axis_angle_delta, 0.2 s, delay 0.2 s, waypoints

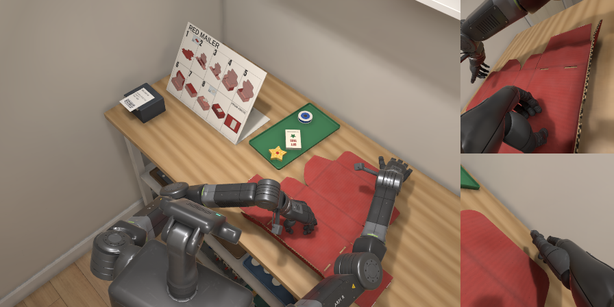R 804 -316 819, 21 -2 -98, 97 -8 21, 0, tips 64 96 80, 23 81 105, 5 84 111, -13 79 106, -32 69 91. L 477 -126 817, 0 -1 -100, -52 86 -1, 31, tips 16 -26 123, 21 -71 125, 4 -74 125, -12 -75 122, -28 -77 110. Base. Camera -206 -275 2045, 54 31 -78, 49 -87 -1

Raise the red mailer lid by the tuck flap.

right position: -0.6 0.2 -2.5; rotation: 0.24 0.91 -0.33 0.4; thumb: 0.0 0.1 -0.1; index: 0.0 0.0 0.0; middle: 0.0 0.0 0.0; ring: 0.0 0.0 0.0; little: 0.0 0.0 0.0
left position: 0.0 0.2 -1.1; rotation: 0.95 0.21 0.24 0.7; gripper: 3.8; thumb: 0.0 0.6 0.1; index: 0.0 -0.3 0.1; middle: 0.0 0.0 0.0; ring: 0.0 0.0 0.0; little: 0.0 0.1 0.0
base: 0.0 0.0 0.0
